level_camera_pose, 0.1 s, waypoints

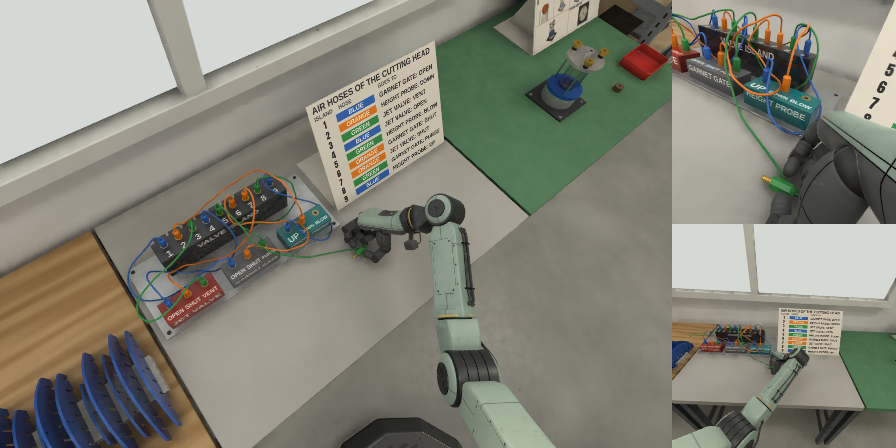R 132 949 426, -26 91 -34, -77 2 64, 12, tips 22 35 129, 24 78 131, 8 52 90, -13 48 80. Base. Camera 948, 7 88 47, 100 -7 0
R533737356474591466423502564012t500500500i500500500m500500500r500500500 B500500500

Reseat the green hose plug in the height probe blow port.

R533737357474591467424502564011t500500499r499500499
